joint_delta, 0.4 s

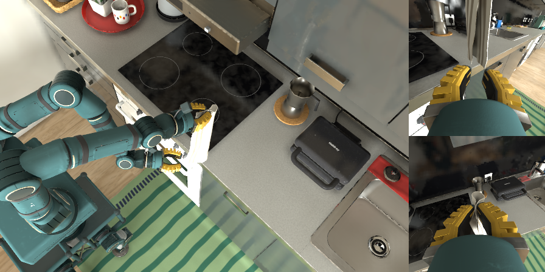R joints -95 14 -111 114 164 4 8, 580 -345 1283, 92 -20 -34, -21 -98 1, 1. L joints -35 67 8 108 0 -63 153, 506 -297 953, 70 -70 -14, -71 -70 -7, 23. Torso joints 98. Camera 170 -710 2226, 34 30 -89, 71 -71 3

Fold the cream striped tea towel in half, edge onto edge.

L500500500500500500500498
